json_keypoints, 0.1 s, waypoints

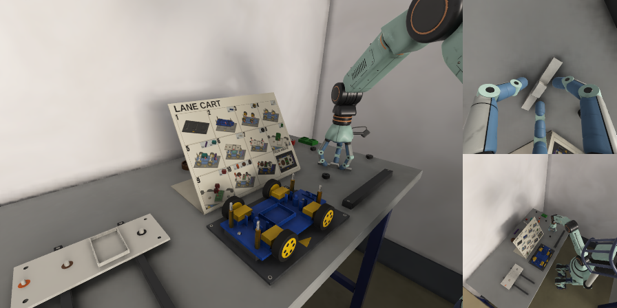R 311 -439 18, 0 0 -100, 10 100 0, 48, tips 0 -32 147, 28 16 147, -28 17 147. Base. Camera 282 426 360, 44 -82 -37, -88 -47 0
{"arm": {"points": [310.9, -438.1, 137.9, 307.3, -472.5, 18.1, 313.8, -404.6, 17.8], "thumb": [0.0, -31.6, 146.9], "index": [27.6, 16.3, 146.8], "middle": [-28.0, 16.6, 146.9]}, "base": [0.0, 0.0, 0.000]}

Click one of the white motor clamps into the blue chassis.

{"arm": {"points": [311.8, -438.8, 138.5, 307.2, -471.3, 18.5, 314.0, -406.3, 18.4], "thumb": [0.0, -28.6, 147.0], "index": [25.1, 14.8, 146.8], "middle": [-25.4, 15.1, 146.8]}}
